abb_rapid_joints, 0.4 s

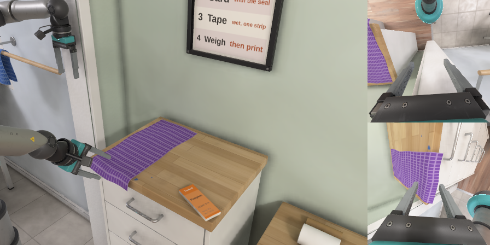R joints 79 133 -124 135 33 -12 -55, 219 -401 1055, 71 0 -70, -70 -1 -71, 56. L joints 101 12 -86 86 100 -97 76, 399 -39 1220, 0 0 -100, 0 100 0, 80. Torso joints 415. Camera -252 -1021 1617, 72 50 -48, 58 -82 3
T_ROB_R: MoveAbsJ [78.6,132.7,-123.7,135.2,33.4,-12.2,-55.4], vmax, fine, tool0;
T_ROB_R: g_MoveTo 56.0;
T_ROB_L: MoveAbsJ [100.6,11.9,-86.2,86.5,100.2,-96.5,75.6], vmax, fine, tool0;
T_ROB_L: g_MoveTo 80.0;
Set_torso [415.4];

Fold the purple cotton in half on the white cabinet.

T_ROB_R: MoveAbsJ [93.9,140.6,-141.0,127.3,22.9,1.0,-60.2], vmax, fine, tool0;
T_ROB_L: MoveAbsJ [100.6,11.9,-86.2,86.4,100.1,-96.5,75.5], vmax, fine, tool0;
